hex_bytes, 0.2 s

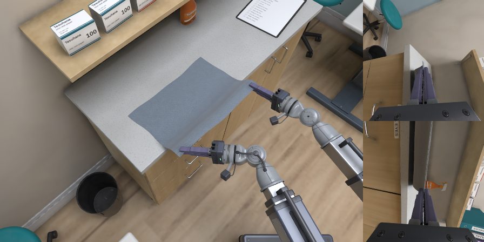R 263 887 609, -69 22 69, -15 -98 15, 2. L -2 887 348, -96 22 17, -18 -97 18, 2. Camera 1865, -1 89 46, 100 1 0

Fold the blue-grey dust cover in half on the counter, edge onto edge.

80B8BB8B975A806800FFF79A8C08917617FF7AEFFF
